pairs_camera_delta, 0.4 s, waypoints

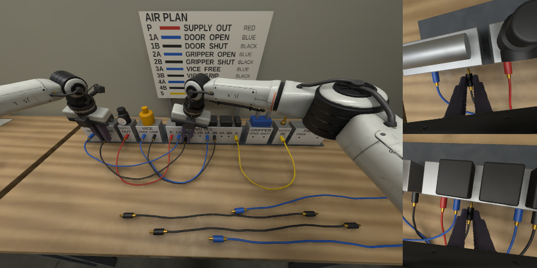R -67 24 575, -23 60 76, 97 19 13, 14. L -415 19 580, -16 62 77, 99 15 9, 14. Base. Head 0 41. Camera 454, 0 -75 -66

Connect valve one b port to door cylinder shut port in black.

R: position x=+0 y=-12 z=+14 rotation rx=+0.0 ry=+0.0 rz=+0.0 grip=-14 | L: position x=+2 y=-13 z=+15 rotation rx=+0.0 ry=-0.4 rz=-0.3 grip=-14 | base forward=+0 left=+0 turn_left=+0.0 | head pan=-0.5 tilt=+0.4
